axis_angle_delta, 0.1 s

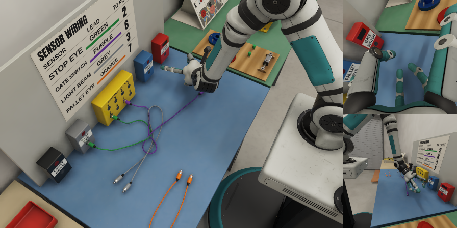R 576 -151 76, 53 -62 -58, -47 36 -81, 42, tips 0 -29 147, 112 -37 130, 17 23 147, -17 23 147, -112 -37 129. Base. Camera 207 618 958, 30 -49 -82, -86 -51 -1

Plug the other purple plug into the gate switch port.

position: -1.3 0.8 0.1; rotation: 0.01 -0.15 -0.99 8.3; gripper: 4.1; thumb: 0.0 0.0 0.0; index: 0.0 0.0 0.0; middle: 0.0 0.0 0.0; ring: 0.0 0.0 0.0; little: -0.1 -0.1 0.0
base: 0.0 0.0 0.0
